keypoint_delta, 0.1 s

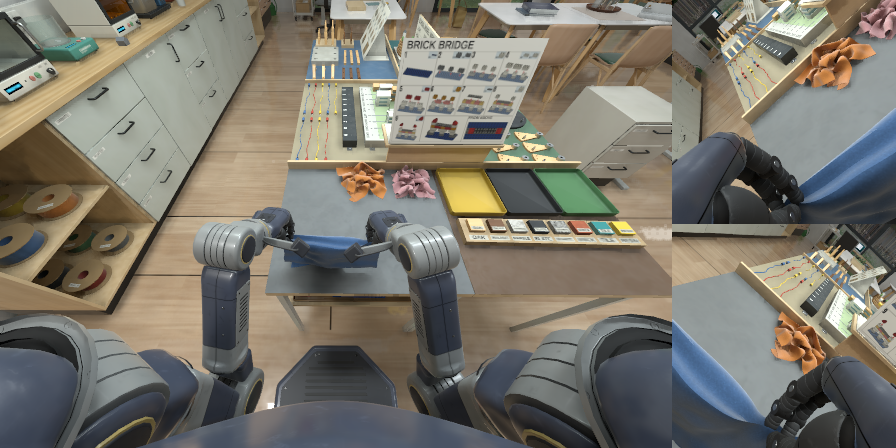R 97 483 291, -2 99 12, -15 -12 98, 0, tips 16 41 123, 25 54 125, 6 52 124, -11 43 56, -22 42 51. L -128 485 301, 2 99 11, -15 11 -98, 0, tips 17 -44 123, 25 -55 125, 6 -50 124, -10 -43 56, -21 -42 51. Base. Head 0 54. Camera 645, 0 81 58, 100 0 0

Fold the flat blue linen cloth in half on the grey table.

R499509499502501493500501502t502522489i496487494m499489494r500500500l501500500 L500511501500500497500501497t501478490i496514494m499509495r500500500l500500500 B500500500
